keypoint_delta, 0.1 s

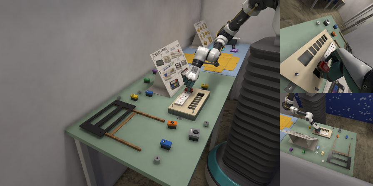R 282 530 990, -20 97 14, -45 4 -89, 24, tips 16 21 125, 16 73 126, 7 45 67, -10 42 60, -22 40 54. Base. Camera 599, -2 48 87, 100 4 0

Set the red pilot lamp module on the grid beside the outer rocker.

R499494500498500496502500504t499501500i499499500m500498506r501497504l500501504 B500500500
